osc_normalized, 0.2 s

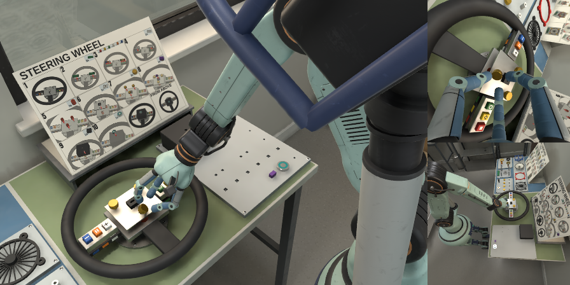R 441 177 110, 37 53 -77, 91 -6 40, 29, tips 0 -23 147, 19 11 147, -20 12 147. Base. Camera -85 494 823, 51 -53 -68, -75 -66 -5

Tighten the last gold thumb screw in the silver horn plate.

[0.001, -0.002, -0.010, 0.031, -0.022, -0.001, 0.59, 0.000, 0.000, 0.000, 0.000, 0.000, 0.000, 0.000, 0.000, 0.000, 0.000, 0.000, 0.000]
